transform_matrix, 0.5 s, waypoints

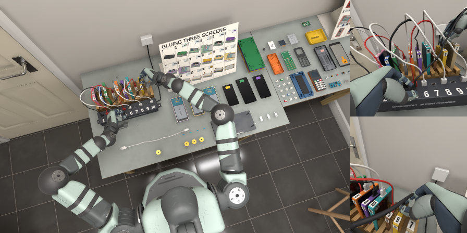R 693 13 168, 0 64 -77, 100 0 0, 1, tips 13 30 104, 13 48 106, 5 38 53, -8 36 47. L 562 144 111, 23 -57 -79, -93 -37 0, 4, tips 11 -28 105, 13 -51 106, 6 -38 53, -8 -36 47. Base. Camera 185 6 1253, 25 -10 -96, -28 -96 2
right matrix: 0.006 1.000 0.001 0.693 0.767 -0.005 0.641 0.013 0.641 -0.003 -0.767 0.168; gripper: 0.001; thumb: 0.013 0.030 0.104; index: 0.013 0.048 0.106; middle: 0.005 0.038 0.053; ring: -0.008 0.036 0.047
left matrix: 0.288 -0.930 0.229 0.562 -0.731 -0.368 -0.574 0.144 0.618 -0.002 -0.786 0.111; gripper: 0.004; thumb: 0.011 -0.028 0.105; index: 0.013 -0.051 0.106; middle: 0.006 -0.038 0.053; ring: -0.008 -0.036 0.047
base: 0.000 0.000 0.000

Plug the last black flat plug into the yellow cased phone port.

right matrix: 0.006 1.000 0.001 0.692 0.767 -0.005 0.642 0.012 0.642 -0.003 -0.767 0.169; gripper: 0.000; thumb: 0.014 0.040 0.102; index: 0.014 0.039 0.102; ring: -0.008 0.035 0.048
left matrix: 0.257 -0.945 0.202 0.562 -0.743 -0.327 -0.584 0.142 0.618 -0.001 -0.786 0.112; gripper: 0.000; thumb: 0.013 -0.037 0.102; index: 0.014 -0.041 0.103; middle: 0.006 -0.037 0.053
